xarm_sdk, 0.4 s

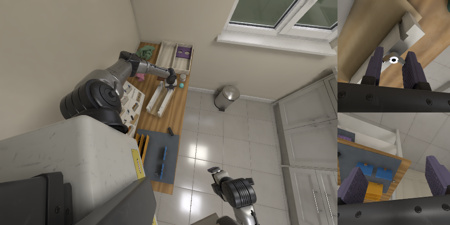R 357 -130 1190, 0 0 -100, 0 -100 0, 94. L 382 568 965, 0 0 -100, 97 -25 0, 33. Base. Head 70 69. Camera 179 53 1806, 12 34 -93, 94 -34 0
right.set_servo_cartesian([357.2, -129.8, 1190.3, -180.0, 0.0, 0.0])
right.set_gripper_position(850)
left.set_servo_cartesian([382.1, 568.0, 964.7, 179.8, -0.2, 75.5])
left.set_gripper_position(302)
base.move(0.0, 0.0, 0.0)
head.move(70.1, 68.8)

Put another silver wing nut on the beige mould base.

right.set_servo_cartesian([356.9, -130.1, 1190.3, -180.0, 0.0, 0.0])
left.set_servo_cartesian([381.2, 569.5, 961.0, 179.8, -0.1, 72.8])
left.set_gripper_position(438)
base.move(0.0, -0.1, 0.0)
